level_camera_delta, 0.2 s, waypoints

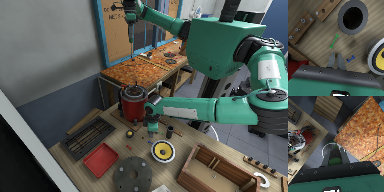R -77 200 876, 0 100 0, -22 0 97, 29. L 59 590 433, 1 100 0, -1 0 -100, 9. Base. Camera 602, 2 61 79, 100 -4 0

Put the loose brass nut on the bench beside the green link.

R500500500500500500471 L500501500500500500515 B500500500
